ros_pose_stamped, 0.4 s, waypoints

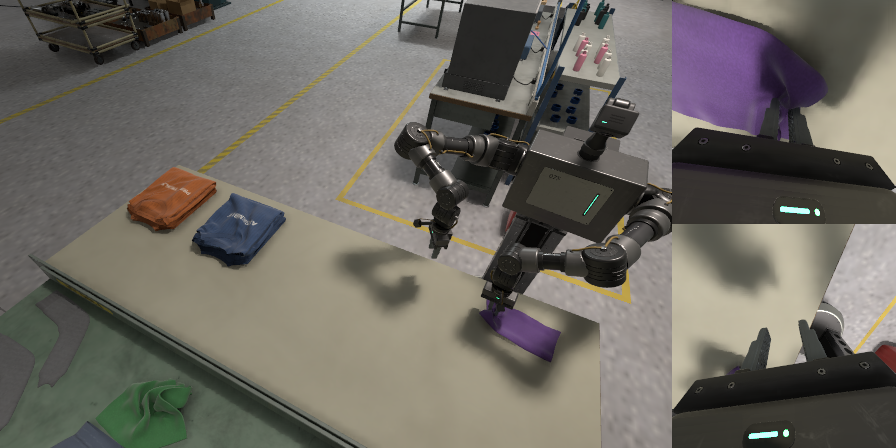R 417 -327 972, 0 0 -100, -83 -56 0, 40. L 444 -42 840, 0 12 -99, -1 -99 -12, 14. Base. Camera 1361 -170 2016, -59 -38 -72, -55 83 2
right_pose: {position: {x: 0.4170, y: -0.3271, z: 0.9718}, orientation: {x: -0.884, y: 0.467, z: -0.001, w: 0.002}}
right_gripper: {position: 0.0403}
left_pose: {position: {x: 0.4439, y: -0.0424, z: 0.8398}, orientation: {x: -0.998, y: 0.006, z: -0.002, w: 0.058}}
left_gripper: {position: 0.0138}
base: {forward: 0.0000, left: 0.0000, turn_left: 0.000}

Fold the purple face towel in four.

right_pose: {position: {x: 0.4177, y: -0.3263, z: 0.9717}, orientation: {x: -0.884, y: 0.468, z: -0.001, w: 0.000}}
left_pose: {position: {x: 0.4437, y: -0.0281, z: 0.8756}, orientation: {x: -1.000, y: 0.006, z: 0.001, w: -0.007}}
left_gripper: {position: 0.0078}
base: {forward: 0.0001, left: 0.0000, turn_left: 0.000}
